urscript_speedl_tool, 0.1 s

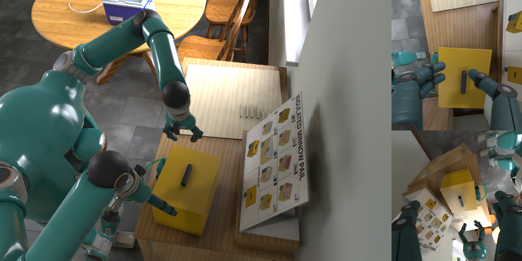R -117 719 381, 16 95 27, -87 0 50, 126, tips 0 -75 146, 12 74 147, -12 74 147. L -34 816 650, 7 98 19, 95 -1 -31, 40, tips 0 29 145, 12 -28 146, -12 -28 147. Base. Camera 1942, 0 77 64, 100 0 0

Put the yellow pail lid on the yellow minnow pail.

speedl(in_tool([0.000, 0.000, 0.000, 0.00, 0.00, 0.00]), a=5) # right
rq_move(0) # right
set_thumb([0.000, 0.000, 0.000]) # right
set_index([0.000, 0.000, 0.000]) # right
set_middle([0.000, 0.000, 0.000]) # right
speedl(in_tool([0.046, -0.021, -0.026, 0.00, 0.00, 0.00]), a=5) # left
rq_move(175) # left
set_thumb([0.000, 0.000, 0.000]) # left
set_index([0.000, 0.000, 0.000]) # left
set_middle([0.000, 0.000, 0.000]) # left
set_base([0.000, 0.000, 0.00])
